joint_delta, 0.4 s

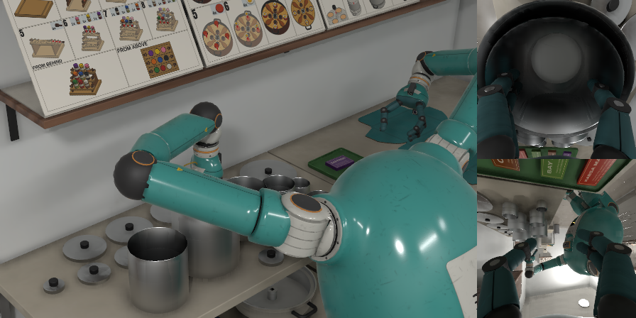R joints 45 121 -45 84 -10 100 -35, 343 -442 187, -21 79 -58, -97 -26 -1, 62, tips 0 -40 145, 12 39 147, -12 39 147. L joints 127 76 -81 120 -72 87 71, 434 174 147, 0 0 -100, 100 0 0, 106, tips 0 59 148, 12 -65 149, -12 -64 149. Torso joints 366. Base. Camera -751 1185 1110, 64 -60 -47, -68 -73 1

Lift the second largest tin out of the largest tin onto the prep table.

R500500499500500500499499t500500500m500500500 L523502518483530531494520t500522492i500481492m500481493
